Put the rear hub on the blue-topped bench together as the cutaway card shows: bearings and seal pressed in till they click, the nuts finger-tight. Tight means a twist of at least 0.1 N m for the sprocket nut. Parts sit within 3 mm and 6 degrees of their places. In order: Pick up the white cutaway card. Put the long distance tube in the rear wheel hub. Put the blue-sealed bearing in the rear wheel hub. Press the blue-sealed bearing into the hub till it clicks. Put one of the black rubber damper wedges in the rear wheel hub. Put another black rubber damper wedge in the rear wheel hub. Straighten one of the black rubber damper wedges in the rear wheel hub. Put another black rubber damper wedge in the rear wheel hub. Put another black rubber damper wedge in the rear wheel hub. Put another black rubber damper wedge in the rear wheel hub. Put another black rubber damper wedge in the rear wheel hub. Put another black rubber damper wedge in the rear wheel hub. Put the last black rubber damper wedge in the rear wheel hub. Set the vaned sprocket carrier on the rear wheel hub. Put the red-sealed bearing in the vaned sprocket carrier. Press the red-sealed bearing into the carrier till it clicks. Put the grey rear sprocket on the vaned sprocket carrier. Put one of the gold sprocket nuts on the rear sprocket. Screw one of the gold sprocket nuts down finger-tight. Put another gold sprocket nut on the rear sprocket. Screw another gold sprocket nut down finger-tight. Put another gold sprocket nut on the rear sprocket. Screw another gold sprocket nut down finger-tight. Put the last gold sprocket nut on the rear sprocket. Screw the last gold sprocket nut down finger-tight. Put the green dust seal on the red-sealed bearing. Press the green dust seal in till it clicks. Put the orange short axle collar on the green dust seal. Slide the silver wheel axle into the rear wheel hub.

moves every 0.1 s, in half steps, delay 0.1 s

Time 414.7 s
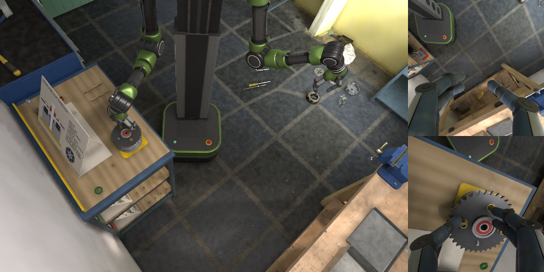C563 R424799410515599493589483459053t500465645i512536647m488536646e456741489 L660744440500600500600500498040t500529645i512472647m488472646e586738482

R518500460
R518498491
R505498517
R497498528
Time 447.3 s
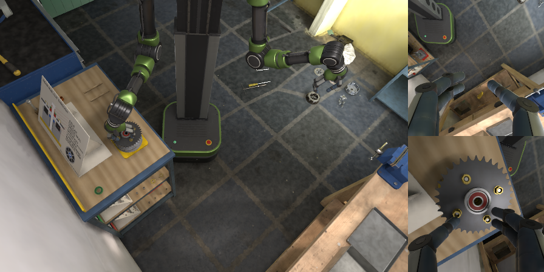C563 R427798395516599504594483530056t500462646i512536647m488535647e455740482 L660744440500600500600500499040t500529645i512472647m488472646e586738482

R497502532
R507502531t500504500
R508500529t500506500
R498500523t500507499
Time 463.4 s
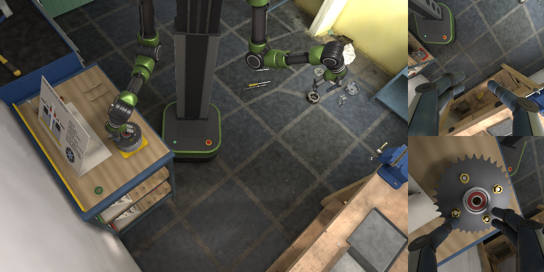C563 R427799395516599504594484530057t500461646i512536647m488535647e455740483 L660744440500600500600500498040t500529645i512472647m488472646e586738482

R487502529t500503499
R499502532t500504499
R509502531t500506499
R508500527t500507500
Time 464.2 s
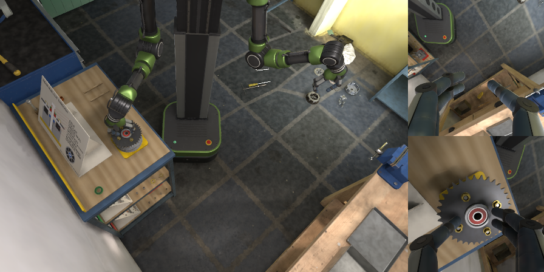C563 R424799401516599505594483529052t500466645i512536647m488535647e455741485 L660744441500600500600500498040t500529645i512472647m488472646e586738482

R535500461t500497500
R540500489
R519498509
R495498518
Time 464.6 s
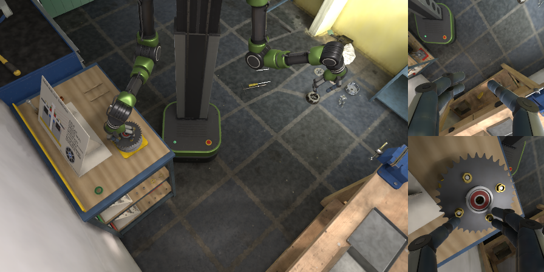C563 R428799394516599505594483529056t500463645i512536647m488535647e455740482 L660744440500600500600500498040t500529645i512472647m488472646e586738482

R483498519
R481500522
R485502529t500503500
R499502532
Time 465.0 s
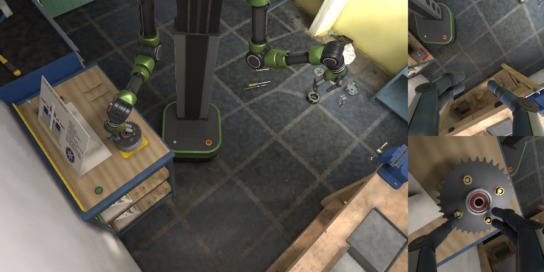C563 R426799396516599504594484530058t500461645i512536647m488535647e455740483 L660744440500600500600500499040t500529645i512472647m488472646e586738482

R509502531t500505500
R508500529t500507500
R498500523t500507500
R479500493t500507500
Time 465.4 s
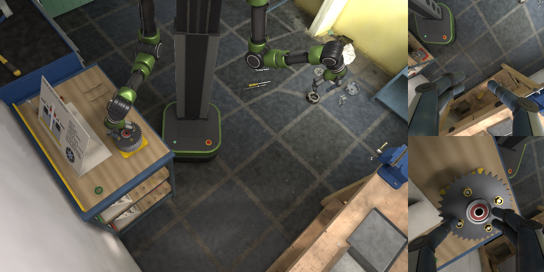C563 R426799402516599505594483529056t500462646i512536647m488535647e456741488 L660744440500600500600500498040t500529645i512472647m488472646e586738482

R463500463t500502500
R466500460t500498500
R479500479
hold
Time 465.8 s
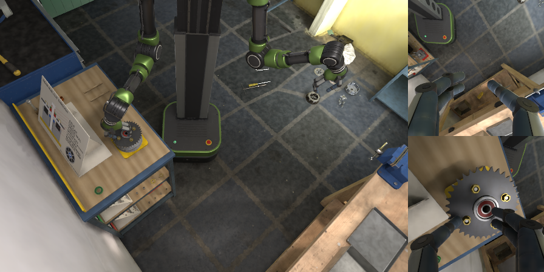C563 R421799397516599505594483529053t500465646i512536647m488535647e454740481 L660744440500600500600500498040t500529645i512472647m488472646e586738482

hold
hold
hold
hold
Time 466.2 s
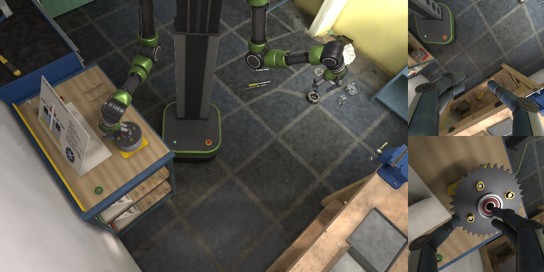C563 R421799397516599505594483529055t500464646i512536647m488535647e454740482 L660744440500600500600500498040t500529645i512472647m488472646e586738482

hold
hold
hold
hold
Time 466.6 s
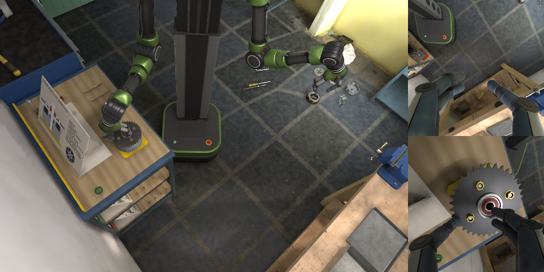C563 R421799396516599505594483529055t500464646i512536647m488535647e454740482 L660744440500600500600500498040t500529645i512472647m488472646e586738482

hold
hold
R528498490
R555498482
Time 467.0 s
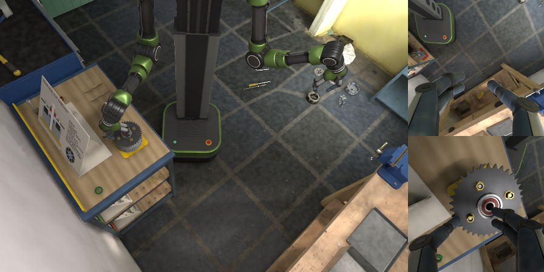C563 R421799397516599505594483529055t500464646i512536647m488535647e454740482 L660744440500600500600500498040t500529645i512472647m488472646e586738482

R549498490
R521500509
R493500519
R480500518
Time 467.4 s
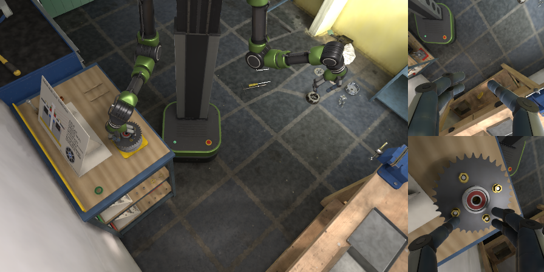C563 R428799395516599504594484530056t500462646i512536647m488535647e455740482 L660744440500600500600500498040t500529645i512472647m488472646e586738482

R479500522
R485502529
R497502534
R507504533
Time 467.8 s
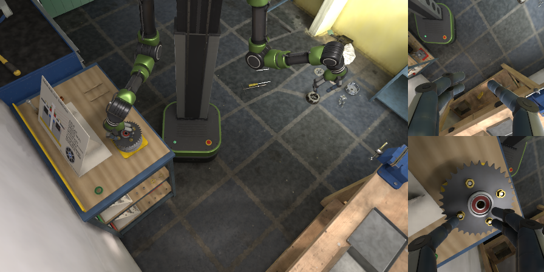C563 R425798397516599504594484530059t500460646i512536647m488535647e455740484 L660744440500600500600500498040t500529645i512472647m488472646e586738482

R508502529t500506499
R500502521
R479500491t500506499
R466500462t500501500
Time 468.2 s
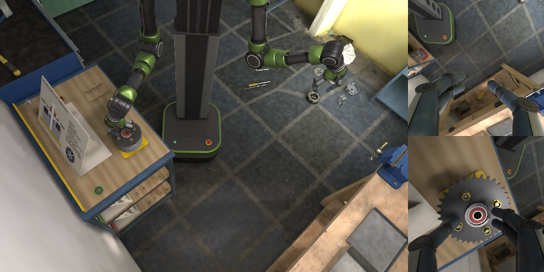C563 R425799402516599505594483529054t500465645i512536647m488535647e456741487 L660744441500600500600500498040t500529645i512472647m488472646e586738482

R497500451t500499501
R535500461
R540498489
R519496509
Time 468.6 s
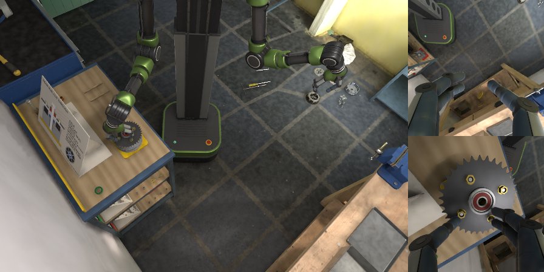C563 R427799394516599505594483529055t500463646i512536647m488535647e455740481 L660744440500600500600500498040t500529645i512472647m488472646e586738482

R493498519
R480500518
R479502522
R485502529t500500499
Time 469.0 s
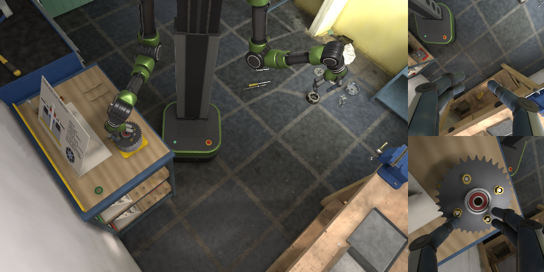C563 R426799395516599504594484530056t500463646i512536647m488535647e455740482 L660744440500600500600500499040t500529645i512472647m488472646e586738482

R497502534t500501499
R509502533t500503499
R509502531t500506500
R500502523
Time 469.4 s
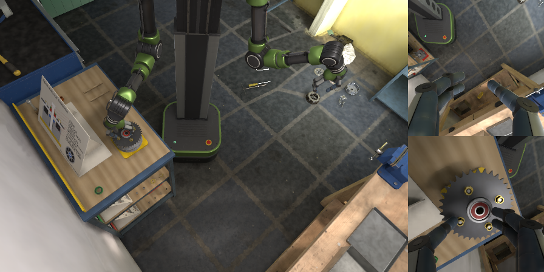C563 R425799400516599504594484529059t500459645i512536647m488535647e456741486 L659744440500600500600500498040t500529645i512472647m488472646e586738482

R479500491t500505500
R466498460t500501500
R494500450t500499500
R535500461
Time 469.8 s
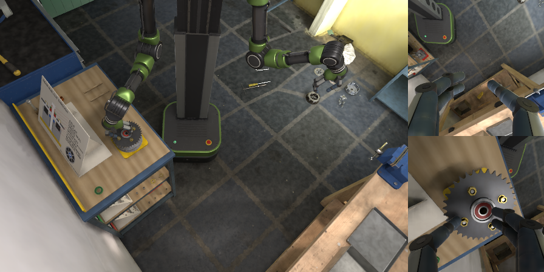C563 R423799398516599505594483529053t500465645i512536647m488535647e455741485 L660744440500600500600500498040t500529645i512472647m488472646e586738482

R542500488
R519498509
R493498519
R480498518
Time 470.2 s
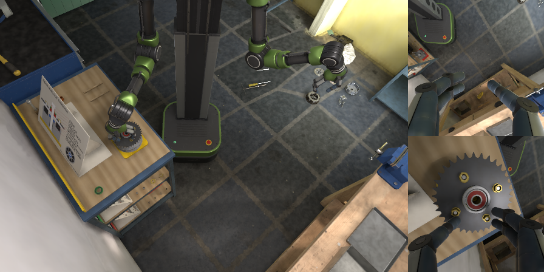C563 R428799395516599505594483529055t500463645i512536647m488535647e455740482 L660744440500600500600500498040t500529645i512472647m488472646e586738482

R479500522
R483502530t500499500
R497506534
R507508531t500498501
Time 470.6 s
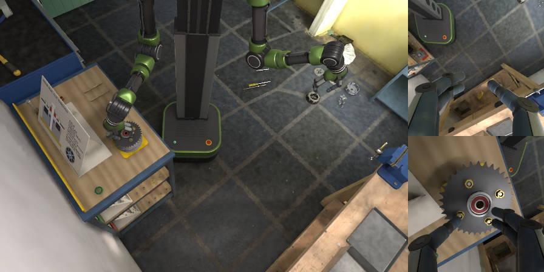C563 R425798398515599504594484530053t500465645i512536647m488535647e455740484 L660744440500600500600500498040t500529645i512472647m488472646e586738482

R506508529t500498501
R496508524t500500501
R477506494
R463500463t500501500
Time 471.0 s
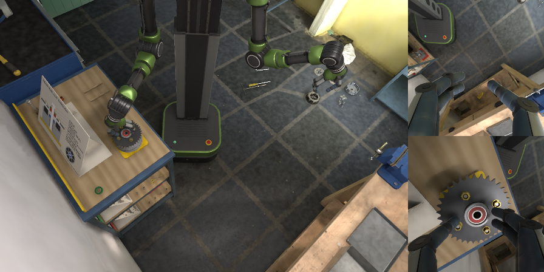C563 R425799402516599505594484529056t500462646i512536647m488535647e456741488 L660744440500600500600500498040t500529645i512472647m488472646e586738482

R466498462
hold
R493500498
hold
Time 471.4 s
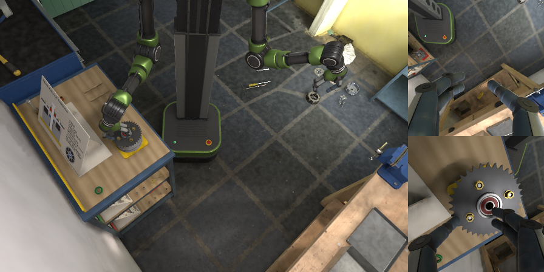C563 R421799396516599505594483529055t500463646i512536647m488535647e454740482 L660744440500600500600500498040t500529645i512472647m488472646e586738482

hold
hold
hold
hold
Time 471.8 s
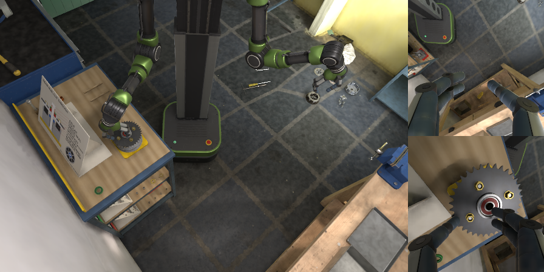C563 R421799397516599505594483529055t500463646i512536647m488535647e454740481 L660744440500600500600500498040t500529645i512472647m488472646e586738482

hold
hold
hold
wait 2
Rt500516500i500519500m500488500
